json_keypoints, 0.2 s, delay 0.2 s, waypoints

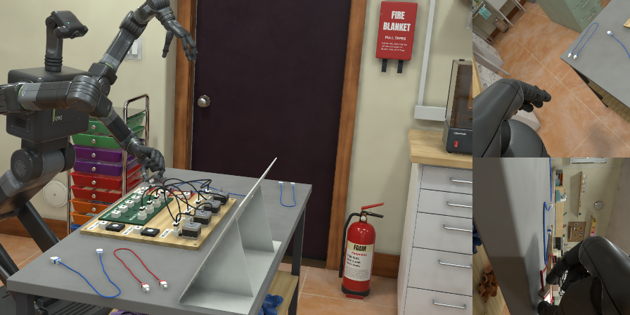R 531 -53 874, 45 -68 -58, 89 36 27, 11, tips 12 29 124, 15 66 125, 6 44 74, -10 40 66, -21 39 60. L 405 269 1261, 0 0 -100, -100 0 0, 96, tips 15 12 123, 21 -106 124, 4 -106 125, -13 -107 122, -28 -104 102. Base. Camera 1751 -1759 1498, -45 86 -25, 88 48 5
{"right": {"points": [476.9, 28.5, 944.2, 517.1, -58.3, 870.0, 545.0, -47.0, 878.5], "thumb": [11.9, 28.8, 123.9], "index": [15.3, 66.3, 125.4], "middle": [6.4, 43.6, 74.3], "ring": [-9.8, 40.0, 66.0], "little": [-21.3, 39.0, 59.7]}, "left": {"points": [404.9, 269.1, 1380.9, 347.0, 268.6, 1260.8, 463.0, 268.7, 1260.9], "thumb": [15.0, 12.0, 123.1], "index": [21.1, -105.7, 124.2], "middle": [4.0, -106.2, 125.3], "ring": [-12.5, -106.9, 121.5], "little": [-28.1, -104.4, 102.2]}, "base": [0.0, 0.0, 0.000]}

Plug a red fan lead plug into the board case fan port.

{"right": {"points": [476.5, 27.5, 942.7, 520.9, -57.3, 869.5, 540.4, -49.5, 875.5], "thumb": [15.1, 35.0, 124.2], "index": [15.9, 58.3, 125.6], "middle": [6.3, 43.7, 74.1], "ring": [-9.9, 40.0, 65.9], "little": [-20.7, 39.1, 59.0]}, "left": {"points": [405.0, 267.9, 1381.2, 347.0, 267.7, 1261.2, 463.0, 267.9, 1261.2]}, "base": [0.0, 0.4, 0.001]}
